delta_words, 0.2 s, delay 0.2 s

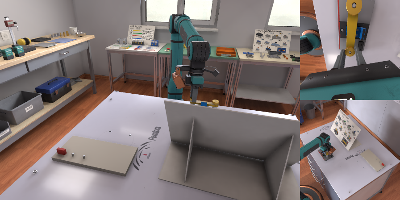R 208 432 840, 0 100 0, 1 0 -100, 29. Base. Camera 520, 0 47 88, 100 0 0

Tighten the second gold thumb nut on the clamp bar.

R right 0 cw 17 close 10 B500500500
